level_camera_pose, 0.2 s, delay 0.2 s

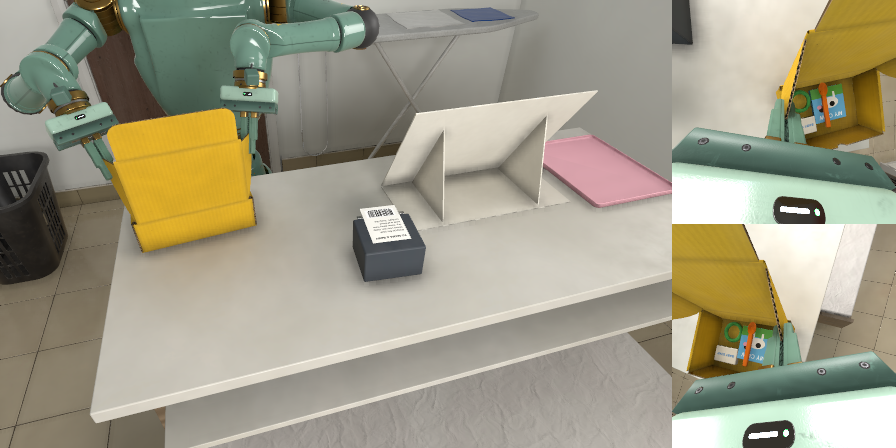R -434 435 715, 45 78 -43, -73 4 -68, 2. L -186 440 819, -6 88 -46, -100 -5 3, 2. Base. Camera 1400, 0 62 79, 100 1 0
R392609429545578457427504432002 L454610455494588454400495503002 B500500500

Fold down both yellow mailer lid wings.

R394608431531579447413501451000 L450610454508589455402498478000
